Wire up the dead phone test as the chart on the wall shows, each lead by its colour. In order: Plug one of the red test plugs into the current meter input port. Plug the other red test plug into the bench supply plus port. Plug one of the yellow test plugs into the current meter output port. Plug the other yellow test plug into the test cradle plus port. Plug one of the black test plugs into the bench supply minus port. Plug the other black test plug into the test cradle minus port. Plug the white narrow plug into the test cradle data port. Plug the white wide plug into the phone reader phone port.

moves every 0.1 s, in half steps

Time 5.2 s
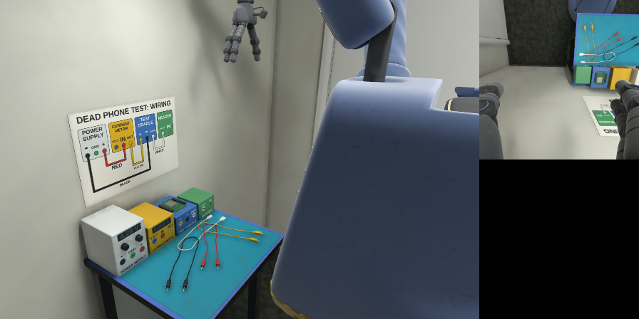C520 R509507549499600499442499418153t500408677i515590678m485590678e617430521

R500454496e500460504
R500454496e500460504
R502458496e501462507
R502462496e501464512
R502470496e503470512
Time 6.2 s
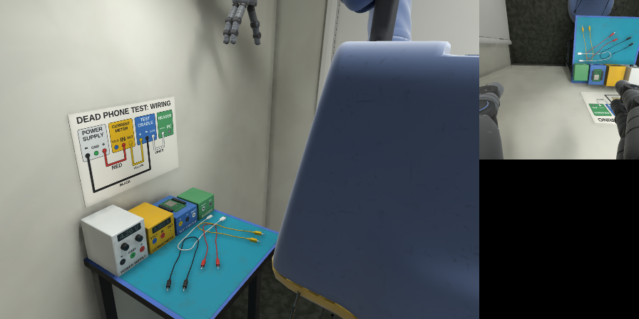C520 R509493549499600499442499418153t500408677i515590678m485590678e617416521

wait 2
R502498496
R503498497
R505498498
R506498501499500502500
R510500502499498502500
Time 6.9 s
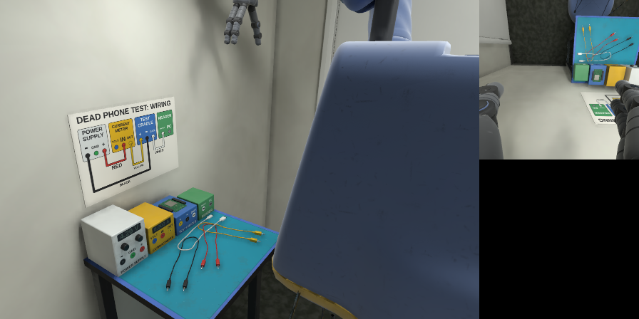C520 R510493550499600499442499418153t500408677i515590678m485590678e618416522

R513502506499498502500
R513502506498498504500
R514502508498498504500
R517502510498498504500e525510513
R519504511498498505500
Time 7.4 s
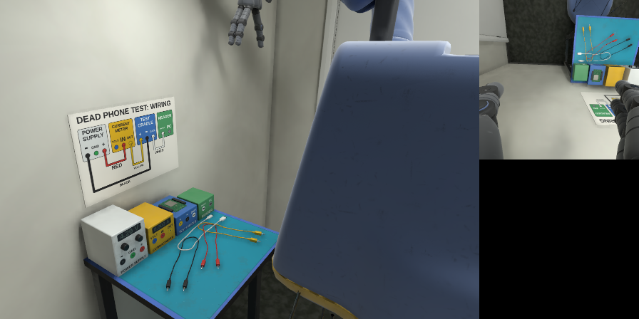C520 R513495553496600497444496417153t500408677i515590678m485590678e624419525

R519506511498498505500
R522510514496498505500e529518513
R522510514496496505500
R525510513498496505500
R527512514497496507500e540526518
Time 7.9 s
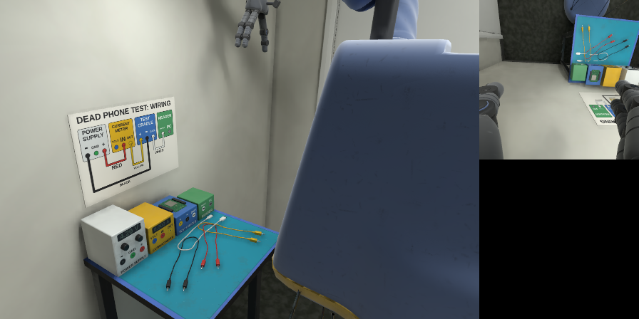C520 R519498558491599494447490416153t500408677i515590678m485590678e632423528

R527516514495496506500
R528518517494496508500
R526520516494494508500e543536521
R528522515496494509500
R527524512496494509500e546538519
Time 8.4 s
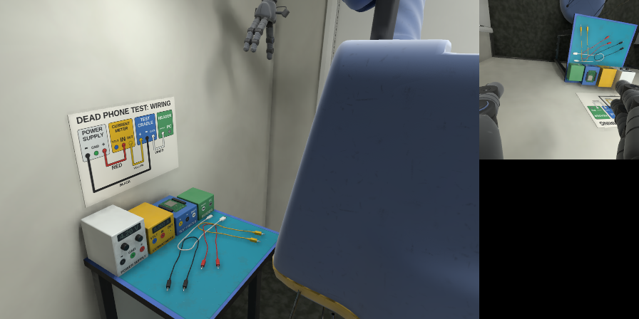C520 R526504563484598488452482414153t500408677i515590678m485590678e644432533

R527526512493494510500
R525528513493492510500e544544524
R523532512493492510500
R522534510495492511500e545552522
R521538507494490513500
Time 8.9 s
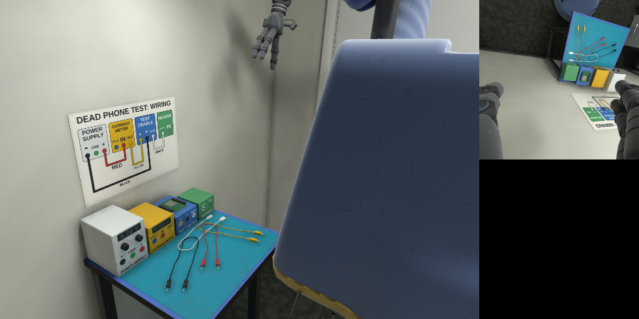C520 R532513567476595480460472413153t500408677i515590678m485590678e656444539

R518538504494490513500e546560525
R516540503492490514500e542558523
R513544499492490514500
R510546498493488515500e541570527
R506546496493488515500
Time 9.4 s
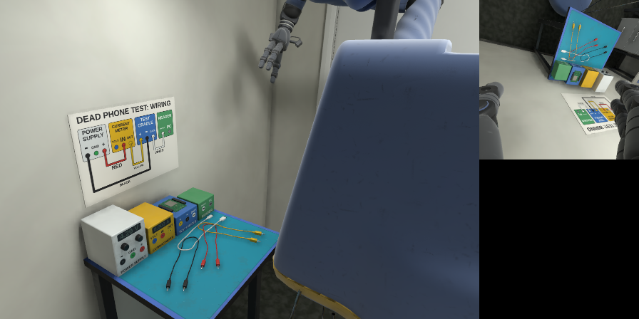C520 R536525568467590471474461412153t500408677i515590678m485590678e667460545

R502546490493488516500e534574526
R498548486493486516500
R496548485493486516500
R490548483492486518500e525586527
R486548476494486519500
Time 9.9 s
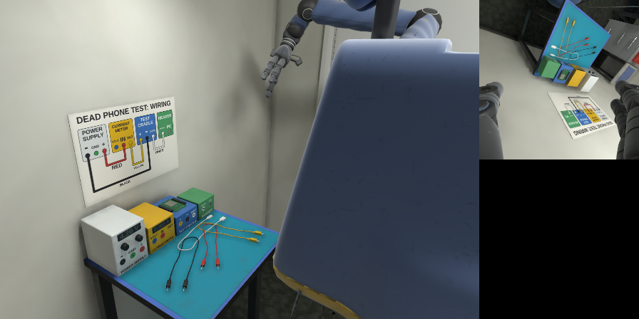C520 R535538566458581459492452413153t500408677i515590678m485590678e674480553

R482546472494484519500e517586525
R477544468493484521500
R474544464493484521500e508588526
R473544464493484521500
R471546463494486519500
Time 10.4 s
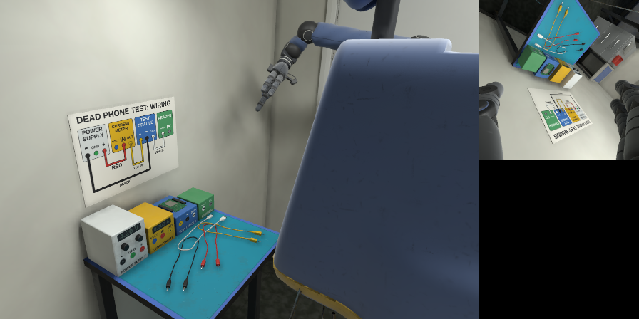C520 R529549558451571449512447416153t500408677i515590678m485590678e677503560

R466550463494486517500
R465554465495488515500e487588525
R463562466496492514500e484590521
R461562465498492510500
R459562464500492509500
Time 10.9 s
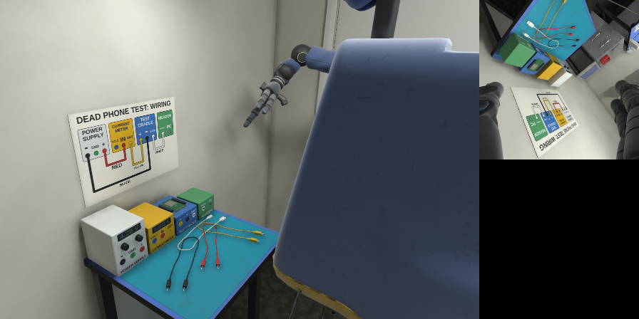C520 R519566548448560439530446421153t500408677i515590678m485590678e672528567

R455562458500490509500
R453558453500490509500e464564521
R451556447501490507500e459556519
R448554440503488508500e451552522
R446552434503486508500e446552522
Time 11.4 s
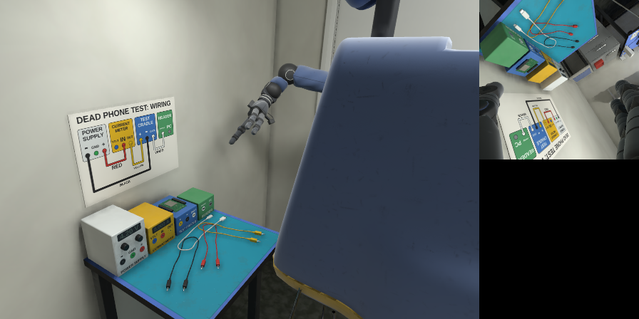C520 R508581537450557435540449424153t500408677i515590678m485590678e659547573

R448546435505486509500e444548521
R450540431505486509500e441544519
R449538427506484507500e437538518
R451538423506484507500e433536518
R454534422506484507500e431532517
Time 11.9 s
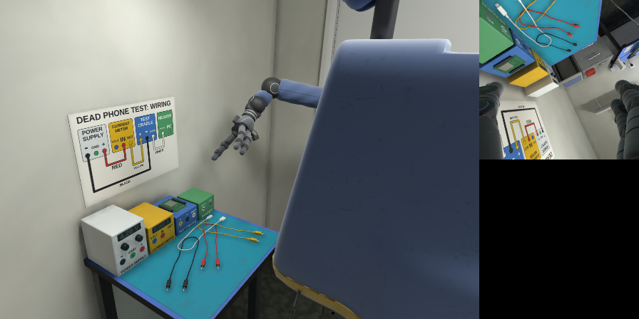C520 R493595517456556430556456430153t500408677i515590678m485590678e641560579

R456530421507484508500e429526516
R458526422510482507500e427520516
R463524422510482507500e424516514
R466524424510482507500e427512511
R469524423510482507500e427508511
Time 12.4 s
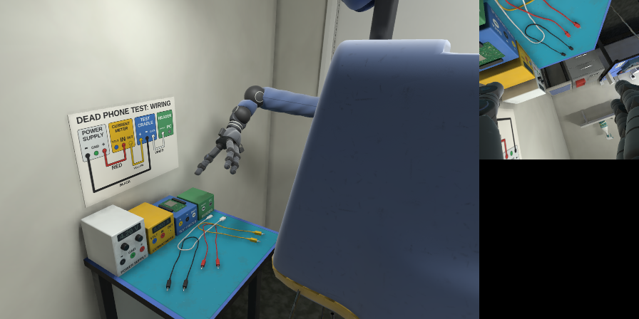C520 R483602499464559427569464437153t500408677i515590678m485590678e619566582

R473522424511482505500e425502510
R475522428511482505500e426500508
R481520430511482505500e430494506
R485520432511482505500e430492504
R487518437513482506500e431488502
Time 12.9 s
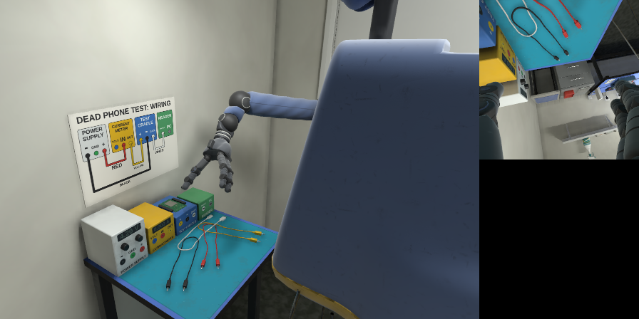C520 R476610478474564428581474448153t500408677i515590678m485590678e598565584

R489518440513482506500e433486503
R490518443513484506500e436484502
R493518447513484506500e436482500
R496516450514484504500e440478497
R499518453514484504500e443478496
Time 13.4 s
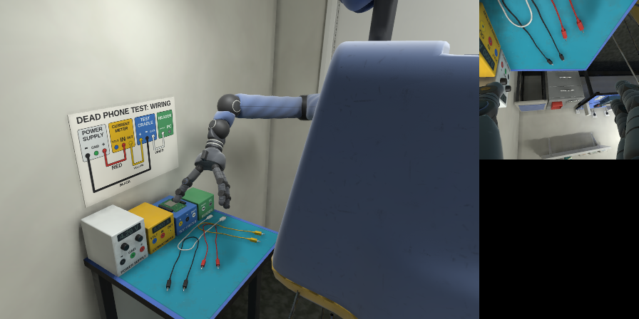C520 R474616464482571432590484459153t500408677i515590678m485590678e579561584

R502518457514484504500e447478496
R504518462512486503500e451478496
R502514466512486503500e453474497
R502514470512486503500e454476495
R503514473512488503500e459476495
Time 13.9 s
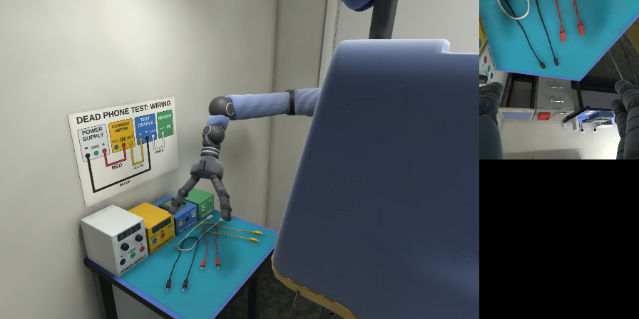C520 R475621455488578438595491471153t500408677i515590678m485590678e564555582

R504514476511488505500e463476494
R505514478510488502500
R506512481510490502500e470480493
R503510484510492502500e472474494
R505510485508492501500
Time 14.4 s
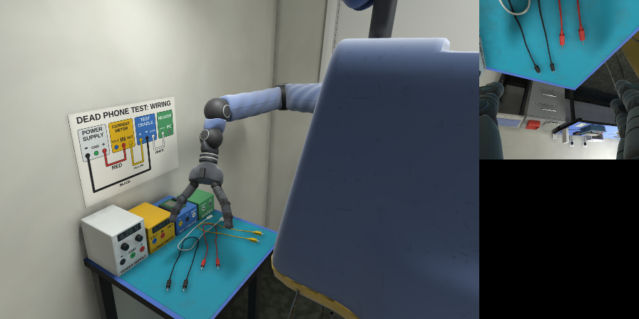C520 R476625451491582444598496479153t500408677i515590678m485590678e553549580

R506510487508492501500e478484495
R504506491507492503500
R504504491505494502500e486482496
R506506492506496501500
R503504493506496501500
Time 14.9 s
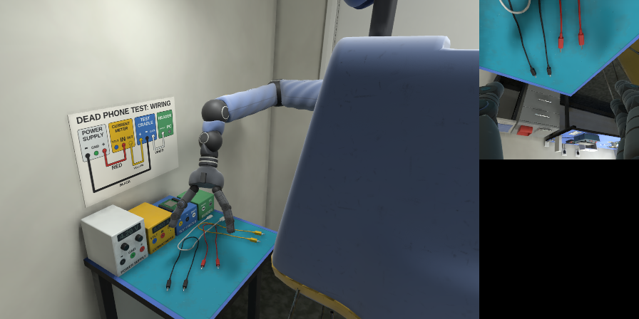C520 R477627448493585448599499485153t500408677i515590678m485590678e547544578

R502504495504496502500e496492500
R502502496502496501500
R502500496
hold
hold
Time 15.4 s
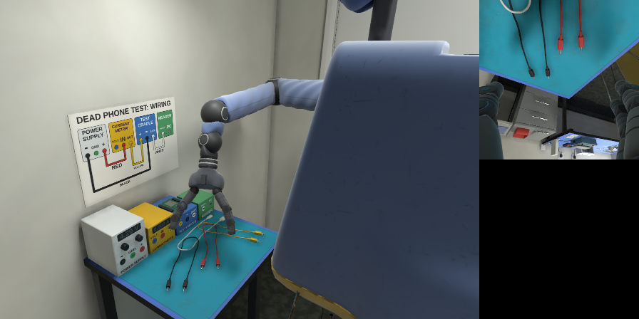C520 R477629448494586450599500488153t500408677i515590678m485590678e545543578

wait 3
R500496496
hold
hold
R502498496
hold
Rt500503500i500497500m500497500
R499502497t500503501i500498501m500498501
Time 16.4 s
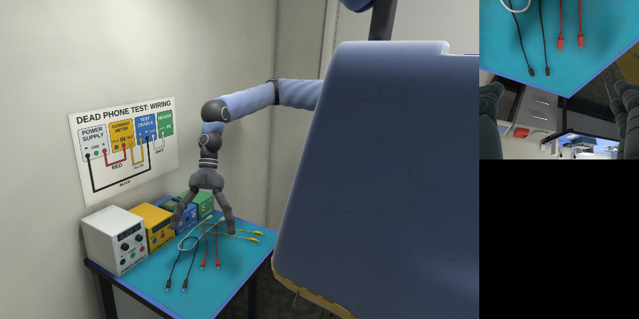C520 R477628448494586450599500488153t500410677i515588678m485588678e545543578

R500508496t500512504i500491503m500491503
R502514496t500505500i500494500m500494500
R501518498t500504500i500501500m500501500
R501520498t500507501i500495501m500495501
R500520496t500501498i500497498m500497498
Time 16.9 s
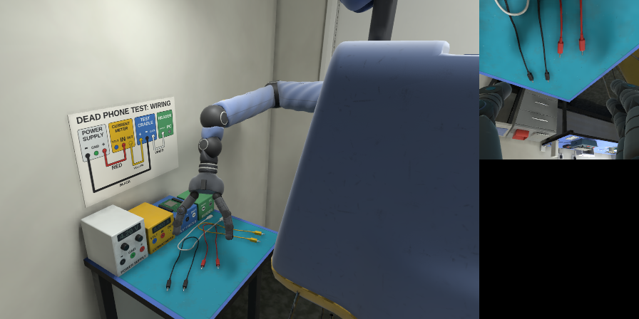C520 R477633448494586450599499488139t500420679i515582680m485582680e545546577

R500522496t500507498i500492498m500492498
R501526498t500506498i500494498m500494498
R501528498t500508499i500490499m500490499
R501526498t500506500i500489500m500489500
R501524498t500506500i500488500m500488500e504510500
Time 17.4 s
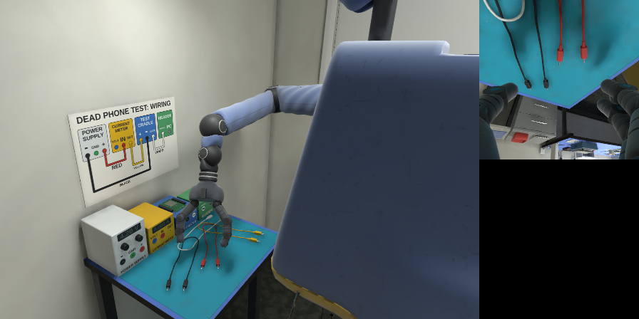C520 R477640447494586450599499488118t500429677i515569678m485569678e545551577

R501524498t500506500i500488500m500488500
R502524496t500506500i500488500m500488500
R502522496t500507500i500488500m500488500
R501520498t500508500i500488500m500488500
R500520500t500509500i500488500m500488500
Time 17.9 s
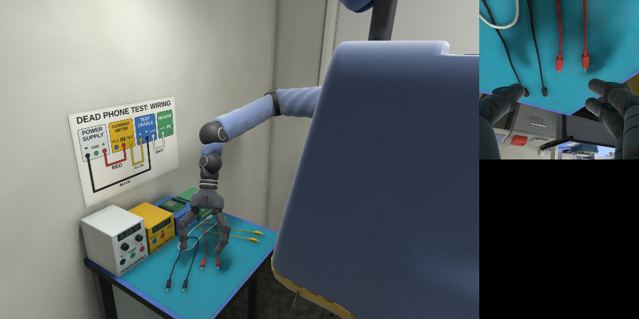C520 R477647448494586450599499488086t500440677i515549678m485549678e545555576

R501516498t500509500i500488500m500488500
R502512496t500509500i500488500m500488500
R500506496t500510500i500488500m500488500
Rt500511500i500488500m500488500
Rt500512500i500488500m500488500
